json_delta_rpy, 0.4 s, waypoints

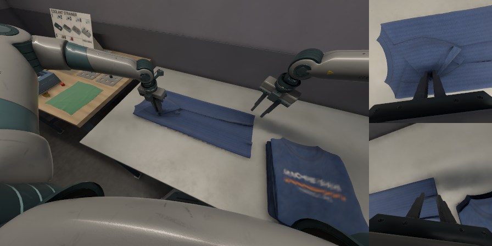R 577 -293 108, 13 4 -99, -60 -79 -11, 40. L 582 226 33, 11 -2 -99, -26 -97 0, 14. Base. Camera 128 10 566, 58 8 -81, 14 -99 0

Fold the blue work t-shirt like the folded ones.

{"right": {"position": {"x": 16.2, "y": -3.9, "z": -3.0}, "rotation": {"roll": -1.6, "pitch": 3.4, "yaw": 10.8}}, "left": {"position": {"x": -29.9, "y": 7.8, "z": -2.1}, "rotation": {"roll": 0.0, "pitch": 0.2, "yaw": 0.0}}, "base": {"forward": -0.2, "left": -0.1, "turn_left": 0.0}}
